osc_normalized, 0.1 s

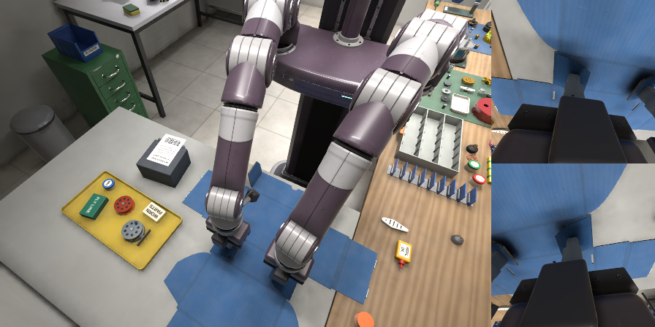R 573 -67 33, -1 -1 -100, -5 -100 1, 0. L 581 87 34, 0 0 -100, -5 -100 0, 0. Base. Camera 773 83 710, -53 -28 -80, -46 89 0

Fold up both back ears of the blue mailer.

[-0.001, -0.013, 0.033, 0.000, 0.000, 0.000, 1.00, 0.002, 0.011, 0.030, 0.000, 0.000, 0.000, 0.99, 0.000, 0.000, 0.000]
